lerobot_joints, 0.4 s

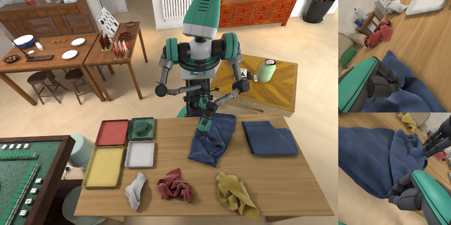R joints 55 22 -99 121 10 -97 100, 306 38 28, 0 0 -100, 100 0 0, 0, tips 16 44 125, 23 55 126, 3 50 125, -12 47 122, -27 49 109. L joints 46 18 -54 92 30 -67 21, 527 -28 77, 0 0 -100, -84 54 0, 0, tips 11 -45 124, 22 -49 125, 1 -51 126, -12 -47 122, -28 -49 109. Torso joints 285. Base. Camera 1131 -152 1108, -61 -8 -79, -1 100 -9
{"right_j1.pos": 55.1, "right_j2.pos": 21.8, "right_j3.pos": -98.5, "right_j4.pos": 120.9, "right_j5.pos": 10.3, "right_j6.pos": -97.5, "right_j7.pos": 99.5, "right_grip.pos": 0, "right_thumb_x.pos": 15.9, "right_thumb_y.pos": 44.0, "right_thumb_z.pos": 124.7, "right_index_x.pos": 22.8, "right_index_y.pos": 55.4, "right_index_z.pos": 126.4, "right_middle_x.pos": 2.8, "right_middle_y.pos": 50.2, "right_middle_z.pos": 125.0, "right_ring_x.pos": -12.3, "right_ring_y.pos": 47.1, "right_ring_z.pos": 121.8, "right_little_x.pos": -27.1, "right_little_y.pos": 49.1, "right_little_z.pos": 109.2, "left_j1.pos": 46.0, "left_j2.pos": 18.2, "left_j3.pos": -54.4, "left_j4.pos": 91.6, "left_j5.pos": 30.3, "left_j6.pos": -67.3, "left_j7.pos": 21.3, "left_grip.pos": 0, "left_thumb_x.pos": 11.4, "left_thumb_y.pos": -44.6, "left_thumb_z.pos": 124.1, "left_index_x.pos": 21.6, "left_index_y.pos": -49.1, "left_index_z.pos": 125.3, "left_middle_x.pos": 1.2, "left_middle_y.pos": -51.1, "left_middle_z.pos": 126.0, "left_ring_x.pos": -12.4, "left_ring_y.pos": -47.2, "left_ring_z.pos": 121.9, "left_little_x.pos": -28.1, "left_little_y.pos": -49.2, "left_little_z.pos": 109.3, "t1.pos": 285.2, "forward.pos": 0.0, "left.pos": 0.0, "turn_left.pos": 0.0}

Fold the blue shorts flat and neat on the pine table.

{"right_j1.pos": 55.1, "right_j2.pos": 21.8, "right_j3.pos": -98.5, "right_j4.pos": 120.9, "right_j5.pos": 10.3, "right_j6.pos": -97.5, "right_j7.pos": 99.6, "right_grip.pos": 0, "right_thumb_x.pos": 20.2, "right_thumb_y.pos": 79.4, "right_thumb_z.pos": 105.4, "right_index_x.pos": 19.2, "right_index_y.pos": 33.2, "right_index_z.pos": 115.9, "right_middle_x.pos": 4.8, "right_middle_y.pos": 40.9, "right_middle_z.pos": 119.7, "right_ring_x.pos": -12.3, "right_ring_y.pos": 47.0, "right_ring_z.pos": 121.7, "right_little_x.pos": -27.1, "right_little_y.pos": 49.1, "right_little_z.pos": 109.2, "left_j1.pos": 46.7, "left_j2.pos": 20.1, "left_j3.pos": -52.9, "left_j4.pos": 95.5, "left_j5.pos": 32.2, "left_j6.pos": -70.6, "left_j7.pos": 21.3, "left_grip.pos": 0, "left_thumb_x.pos": 20.2, "left_thumb_y.pos": -78.2, "left_thumb_z.pos": 105.6, "left_index_x.pos": 19.1, "left_index_y.pos": -29.4, "left_index_z.pos": 115.6, "left_middle_x.pos": 4.6, "left_middle_y.pos": -39.2, "left_middle_z.pos": 120.0, "left_ring_x.pos": -12.4, "left_ring_y.pos": -47.7, "left_ring_z.pos": 121.9, "left_little_x.pos": -28.0, "left_little_y.pos": -49.2, "left_little_z.pos": 109.3, "t1.pos": 285.2, "forward.pos": -0.2, "left.pos": 0.0, "turn_left.pos": 0.0}
